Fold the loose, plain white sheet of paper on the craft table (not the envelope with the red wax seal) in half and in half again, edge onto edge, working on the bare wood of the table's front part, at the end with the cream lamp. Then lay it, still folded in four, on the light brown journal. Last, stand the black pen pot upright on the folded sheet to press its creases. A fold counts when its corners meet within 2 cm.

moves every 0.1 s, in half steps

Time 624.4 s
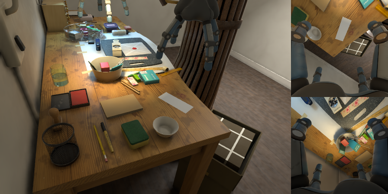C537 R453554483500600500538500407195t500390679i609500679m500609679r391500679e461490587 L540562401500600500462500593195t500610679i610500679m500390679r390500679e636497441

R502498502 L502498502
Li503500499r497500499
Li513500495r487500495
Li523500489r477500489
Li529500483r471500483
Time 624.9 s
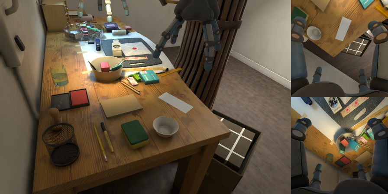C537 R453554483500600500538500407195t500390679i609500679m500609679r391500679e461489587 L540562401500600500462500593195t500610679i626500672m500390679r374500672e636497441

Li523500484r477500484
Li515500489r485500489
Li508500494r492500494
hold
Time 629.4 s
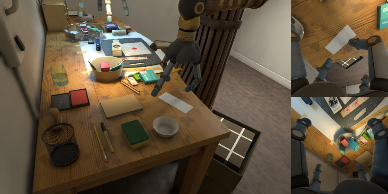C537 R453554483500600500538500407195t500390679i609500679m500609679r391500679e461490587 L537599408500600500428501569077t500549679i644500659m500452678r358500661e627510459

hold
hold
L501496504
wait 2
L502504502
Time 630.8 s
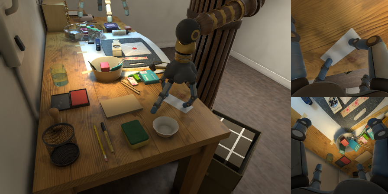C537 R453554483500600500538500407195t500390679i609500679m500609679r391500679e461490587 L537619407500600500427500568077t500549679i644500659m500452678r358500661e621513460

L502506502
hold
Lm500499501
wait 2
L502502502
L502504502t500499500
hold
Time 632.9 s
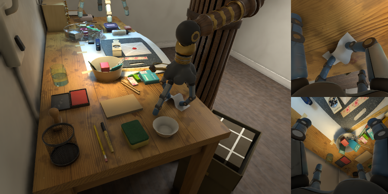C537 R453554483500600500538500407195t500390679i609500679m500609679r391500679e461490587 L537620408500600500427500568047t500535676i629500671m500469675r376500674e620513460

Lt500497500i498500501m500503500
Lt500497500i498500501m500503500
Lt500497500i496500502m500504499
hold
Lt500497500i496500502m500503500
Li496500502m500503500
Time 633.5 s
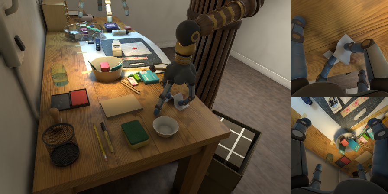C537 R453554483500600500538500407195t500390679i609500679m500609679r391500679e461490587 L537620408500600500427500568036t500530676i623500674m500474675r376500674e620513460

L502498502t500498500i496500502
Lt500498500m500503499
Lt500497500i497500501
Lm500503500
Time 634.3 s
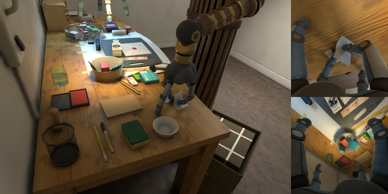C537 R453554483500600500538500407195t500390679i609500679m500609679r391500679e461490587 L538619407500600500427500568026t500525676i616500677m500479674r376500674e620513460

L504494501
hold
L502496500t500499500m500502500
L502496500
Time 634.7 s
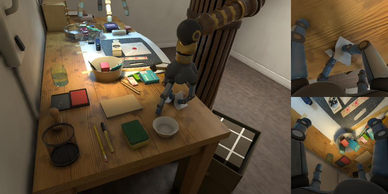C537 R453554483500600500538500407195t500390679i609500679m500609679r391500679e461490587 L538619407500600500427500568022t500523675i616500677m500481674r376500674e621513460

L502494500t500499500
L502494500t500498500m500502500
L502494500
hold
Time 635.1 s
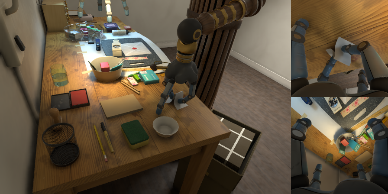C537 R453554483500600500538500407195t500390679i609500679m500609679r391500679e461490587 L538618407500600500427500568018t500521675i616500677m500483674r376500674e621512460

L504496501t500498500m500502500
L504496501
L502494500t500498500
L502494500t500498500m500502499
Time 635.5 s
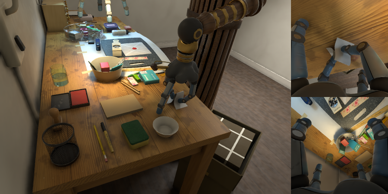C537 R453554483500600500538500407195t500390679i609500679m500609679r391500679e461490587 L539617406500600500427500568015t500519675i616500677m500484674r376500674e622512460

hold
L502496500t500498500
L502494500m500502500
L504494501
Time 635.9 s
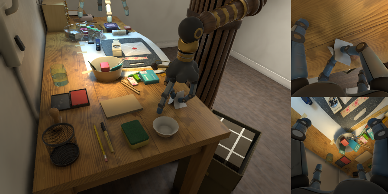C537 R453554483500600500538500407195t500390679i609500679m500609679r391500679e461490587 L539616406500600500427500568012t500517675i616500677m500486674r376500674e622512460

L504496501t500499500
L504496501t500498500m500502500e500496492
L502496500
L502496500m500502500
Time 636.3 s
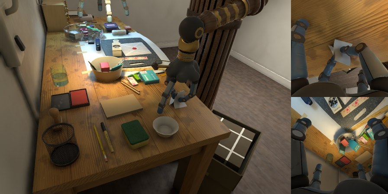C537 R453554483500600500538500407195t500390679i609500679m500609679r391500679e461489587 L539616406500600500427500568008t500516675i616500677m500488674r376500674e623511459

L502496500t500498499m500502499
Lm500502499
hold
Lt500499500
hold
hold
Lm500501500
hold
hold
Lt500499500m500501500
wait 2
Lt500499500m500501500
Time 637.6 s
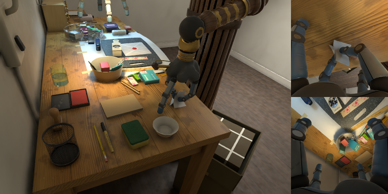C537 R453554483500600500538500407195t500390679i609500679m500609679r391500679e461489587 L539616405500600500427500568002t500512675i616500677m500491673r376500674e623511459

hold
Lm500501500
Lt500499500m500501500
hold
Lm500501500
Lt500499500m500502500
hold
Lt500498499
Lm500502499
hold
L502496502t500504501i505500497m500495501r490500493
L502492502t500518503i517500491m500479504r485500489
Lt500525503i521500488m500467505r485500489
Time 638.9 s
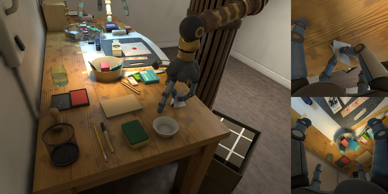C537 R453554483500600500538500407195t500390679i609500679m500609679r391500679e461489587 L540615405500600500427500568009t500517676i621500675m500488674r372500672e623511459

Lt500527502i521500487m500468504r480500484
Lt500517501i514500490
Li510500491
Lr495500496
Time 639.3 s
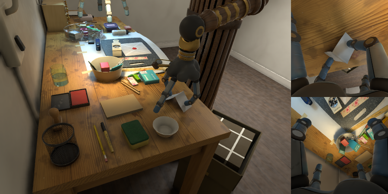C537 R453554483500600500538500407195t500390679i609500679m500609679r391500679e461489587 L540615405500600500427500568066t500543679i642500661m500457678r356500659e623511459

Li504500496r497500497
L502496502i503500497r499500499
Li503500497
hold
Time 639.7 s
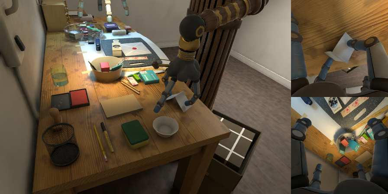C537 R453554483500600500538500407195t500390679i609500679m500609679r391500679e461489587 L540615405500600500427500568068t500544679i640500663m500456678r354500657e623511459

Li503500497
Li506500494
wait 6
Lt500498500m500503500
Lt500497499i505500495m500504499r502500501
Lt500499500i506500495m500500501r501500500
Lt500499500m500501500
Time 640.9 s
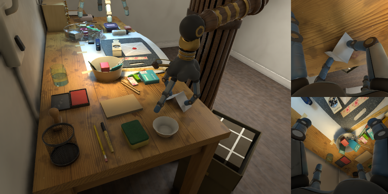C537 R453554483500600500538500407195t500390679i609500679m500609679r391500679e461489587 L540615405500600500427500568063t500541678i640500663m500459678r356500659e623511459

Lt500496499i503500497m500505499r502500502
Lt500497500i503500497m500503500r498500499
Li501500499m500503499r499500500
Lt500501501i502500498m500499501r498500499
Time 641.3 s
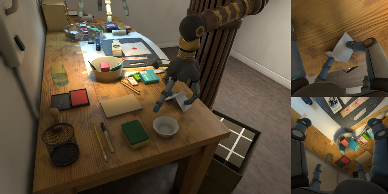C537 R453554483500600500538500407195t500390679i609500679m500609679r391500679e461489587 L540615405500600500427500568058t500539678i645500658m500461678r354500658e623511459

Lt500499500m500502500
Lt500496498i497500503m500506498r503500502
Lt500496500i501500499m500503500r500500499
L503498503t500499500i501500500m500501500
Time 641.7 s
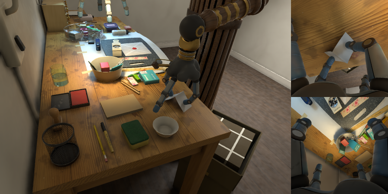C537 R453554483500600500538500407195t500390679i609500679m500609679r391500679e461489587 L540615405500600500427500568051t500536678i645500658m500465677r359500662e623511459

Lt500502501m500497501
Lt500499500m500501500
Lt500496499i498500502m500505499r497500497
L499496504t500497501i501500499m500502501r494500495
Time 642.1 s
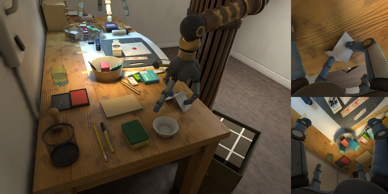C537 R453554483500600500538500407195t500390679i609500679m500609679r391500679e461489587 L540615405500600500427500568051t500535678i645500658m500465678r360500663e623511459

L499494504t500496501m500503501
L502494502t500497501m500503501
L502494500t500495500m500505500
L502494502t500495500m500505500
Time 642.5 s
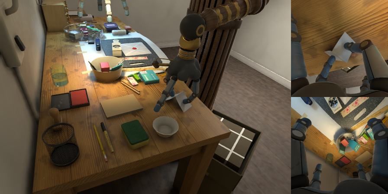C537 R453554483500600500538500407195t500390679i609500679m500609679r391500679e461489587 L540614405500600500427500568042t500531679i642500661m500469679r354500658e624511459

L500494502t500494500m500505500
L500494502m500505500
Lt500495500m500505500
L502496502m500505500
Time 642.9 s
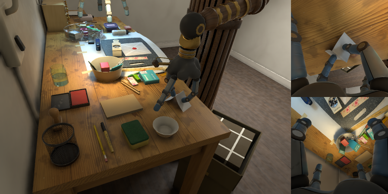C537 R453554483500600500538500407195t500390679i609500679m500609679r391500679e461489587 L540613405500600500427500568031t500525679i642500661m500474679r354500658e624511459

L502496502t500496498i503500497m500504498r501500500
L502496502t500493497i500500499m500509496r503500503
L502496502t500491496i496500503m500512494r508500506
L502494502i493500505r508500506
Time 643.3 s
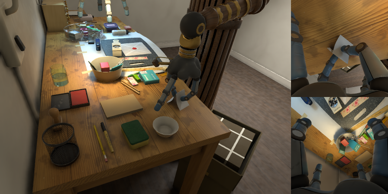C537 R453554483500600500538500407195t500390679i609500679m500609679r391500679e461489587 L540613405500600500427500568015t500517676i638500664m500483676r356500659e624511459

Li494500504r510500508
Li496500503r506500505
Lt500499500r503500502
Li502500499r502500501
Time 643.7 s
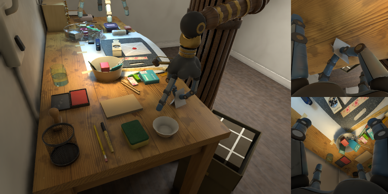C537 R453554483500600500538500407195t500390679i609500679m500609679r391500679e461489587 L540612405500600500427500568006t500513675i629500671m500488673r369500670e624511459

Lt500499500i501500499
Lm500501500r503500502
Lr505500503
Lt500499500i497500502
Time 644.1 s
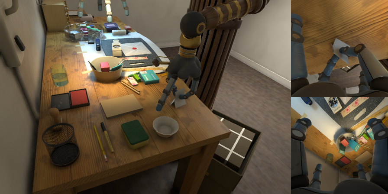C537 R453554483500600500538500407195t500390679i609500679m500609679r391500679e461489587 L540612405500600500427500568004t500513675i629500671m500489673r372500672e624511459

Li495500503m500501500r503500501
Lr502500501
Lt500499500i498500501m500502500r503500501
Li498500501r504500502
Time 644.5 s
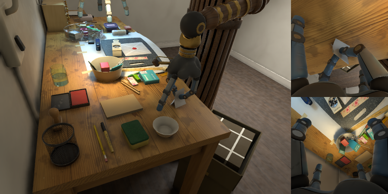C537 R453554483500600500538500407195t500390679i609500679m500609679r391500679e461489587 L540612405500600500427500568002t500512675i625500673m500490673r377500674e624511459

L499496504495500495500
L499492504490500490500t500498499i498500501m500502499r504500502
L499488506488500487500i498500501
L499488504486500487500r503500501
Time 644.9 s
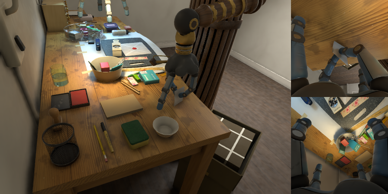C537 R453554483500600500538500407195t500390679i609500679m500609679r391500679e461489587 L540611406507600493427510568000t500510675i623500674m500491673r382500676e623511459

L497494505483500482500t500499500i498500501m500501500r502500501e477506491
L494500509480500477500r502500501
L492504510478500477500
L492504510476500477500i498500500r502500500
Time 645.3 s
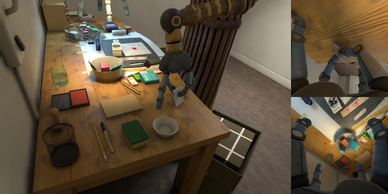C537 R453554483500600500538500407195t500390679i609500679m500609679r391500679e461489587 L539611406523595479430531565000t500510675i621500675m500491674r384500677e617513458

L494504511477500475500m500502499
L494504511479500475500i498500501e446514505
L494504509478500477500t500498499i496500502
L492504509476502477500
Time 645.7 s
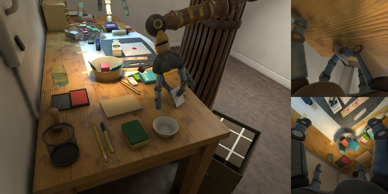C537 R453554483500600500538500407195t500390679i609500679m500609679r391500679e461489587 L538612407539585464438553558000t500510675i618500676m500491673r385500677e606516460

L491508512483502484500i497500501
L493512515
L494514511
L494514511500500500500
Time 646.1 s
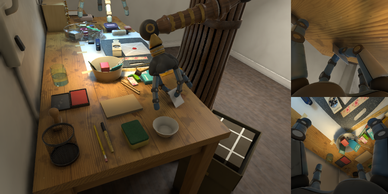C537 R453554483500600500538500407195t500390679i609500679m500609679r391500679e461489587 L536615409543581460441559555000t500510675i616500677m500491673r385500677e599518463

L491514512
L491514512
L494510509
hold
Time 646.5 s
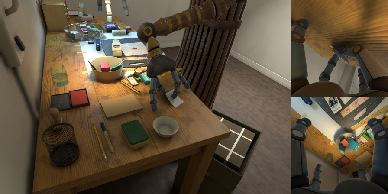C537 R453554483500600500538500407195t500390679i609500679m500609679r391500679e461489587 L534618411543581460441559555000t500510675i616500677m500491673r385500677e596519465

hold
hold
L502496502508500510500e515496487
L500496502517500518500
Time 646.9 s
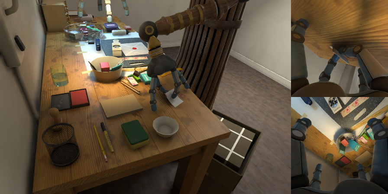C537 R453554483500600500538500407195t500390679i609500679m500609679r391500679e461489587 L534618411539584463439554558000t500510675i616500677m500491673r385500677e598519464

L500494500520500521500
L499494504520500523500r499500500
L501496504520500523500t500501501i508500496m500499501r491500496e540490486
L499496504520500521500t500506503i517500491m500494504r483500491
